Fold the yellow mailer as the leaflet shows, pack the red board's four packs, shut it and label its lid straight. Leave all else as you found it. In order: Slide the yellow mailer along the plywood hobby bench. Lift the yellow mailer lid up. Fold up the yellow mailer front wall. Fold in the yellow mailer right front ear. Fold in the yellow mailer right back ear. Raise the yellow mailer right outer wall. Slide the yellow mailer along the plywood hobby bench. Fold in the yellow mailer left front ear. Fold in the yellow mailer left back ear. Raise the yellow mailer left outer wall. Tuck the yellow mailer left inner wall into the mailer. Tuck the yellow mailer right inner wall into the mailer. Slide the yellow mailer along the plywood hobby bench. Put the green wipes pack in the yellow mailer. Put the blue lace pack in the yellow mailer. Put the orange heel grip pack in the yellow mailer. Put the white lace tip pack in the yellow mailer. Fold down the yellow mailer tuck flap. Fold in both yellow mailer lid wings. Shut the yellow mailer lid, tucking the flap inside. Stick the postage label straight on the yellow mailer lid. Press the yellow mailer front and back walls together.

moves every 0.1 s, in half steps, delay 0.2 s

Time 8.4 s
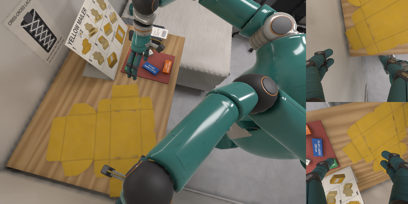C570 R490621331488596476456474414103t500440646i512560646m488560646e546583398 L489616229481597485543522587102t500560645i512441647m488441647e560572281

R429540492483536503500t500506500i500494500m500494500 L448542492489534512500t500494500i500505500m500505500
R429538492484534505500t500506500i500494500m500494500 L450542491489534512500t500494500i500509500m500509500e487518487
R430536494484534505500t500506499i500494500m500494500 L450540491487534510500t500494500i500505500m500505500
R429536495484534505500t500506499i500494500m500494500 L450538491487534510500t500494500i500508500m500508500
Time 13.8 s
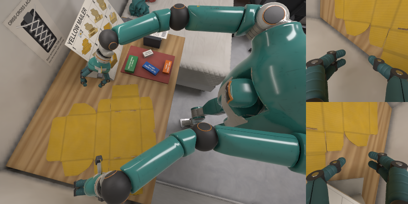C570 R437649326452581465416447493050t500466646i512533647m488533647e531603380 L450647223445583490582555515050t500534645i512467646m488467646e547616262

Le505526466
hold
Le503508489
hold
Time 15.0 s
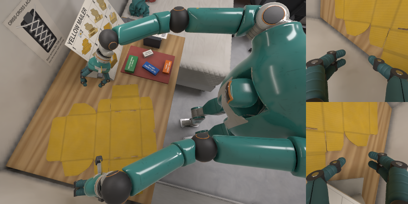C570 R437649326452581465416447493050t500466646i512533647m488533647e532605380 L450647223445583490582556515050t500534645i512467646m488467646e549623253

Re504526483
Re504524483
hold
hold
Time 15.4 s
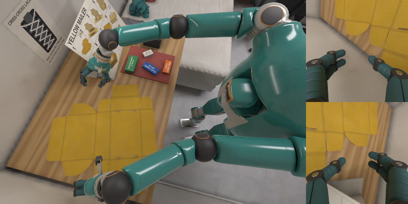C570 R437649326452581465416447493050t500466646i512533647m488533647e532611377 L450646223445583490582556515050t500534645i512467646m488467646e549623254

hold
hold
hold
R500540500 L492542484
R500576500 L486580471
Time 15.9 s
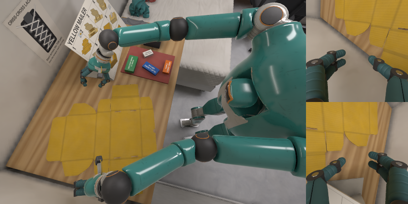C570 R437649326452581465416447493050t500466646i512533647m488533647e533613375 L450647223445583490582556515050t500534645i512467646m488467646e549623254

R501588497 L486592471
R500570496 L489576479
R503566498 L495570489
R508560497 L498562497
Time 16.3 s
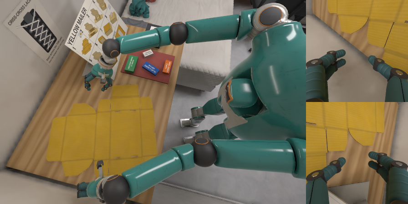C570 R437662326452581465415447493050t500466646i512533647m488533647e534619374 L448660219446583490582555515050t500534645i512467646m488467646e549626249

R510554496 L499558498
R512550493 L501554502
R519532486 L513534513
R529516482 L524514523
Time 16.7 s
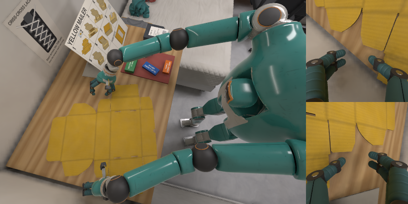C570 R438675325452581465416447493050t500466646i512533647m488533647e536624371 L447674217445583490582556515050t500534645i512467646m488467646e551629245

R544510487500504500500t500494501 L530510521500506500500t500504501
R557506497499508498500t500491502 L532508510500510500500t500507502
R565504502499510498500t500489502 L534506505502510499500t500509502
R567504501500510500500t500487502 L536504506501512497500t500511502
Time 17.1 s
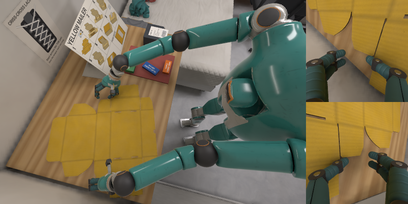C570 R444678322451580466416446494042t500473644i512533647m488533647e540630375 L451678220444583490581556513044t500528644i512467646m488467646e554635249

R568506503502510499500t500486502 L535506507501512497500t500512502e520524521
R568506503501510497500t500485502 L534508509502510499500t500512502e520522521
R566508504499510498500t500485502 L533508512502510499500t500513502e522522520
R567508505499510498500t500484502 L535508514501510497500t500514502
